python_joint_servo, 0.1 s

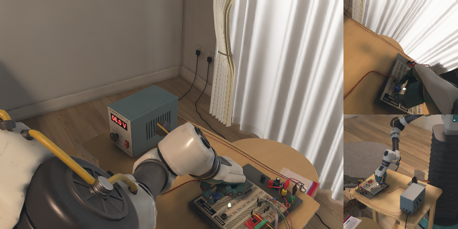R joints -31 56 93 13 -40 72, 306 -573 41, 0 0 -100, 75 -66 0, 8, tips 15 30 124, 15 63 126, 6 43 75, -10 40 66, -22 39 59. Torso joints 415. Camera -202 -582 594, 81 18 -56, 23 -97 1
arm.servo_j([-0.544, 0.980, 1.631, 0.224, -0.704, 1.263])
arm.gripper.move(0.008)
arm.move_thumb(0.015, 0.030, 0.124)
arm.move_index(0.015, 0.063, 0.126)
arm.move_middle(0.006, 0.043, 0.075)
arm.move_ring(-0.010, 0.040, 0.066)
arm.move_little(-0.022, 0.039, 0.059)
torso.move(0.415)

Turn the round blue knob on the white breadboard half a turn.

arm.servo_j([-0.537, 0.973, 1.634, 0.218, -0.721, 1.275])
arm.gripper.move(0.000)
arm.move_thumb(0.016, 0.041, 0.121)
arm.move_index(0.016, 0.052, 0.122)
arm.move_middle(0.006, 0.043, 0.072)
arm.move_ring(-0.010, 0.040, 0.063)
arm.move_little(-0.021, 0.039, 0.057)
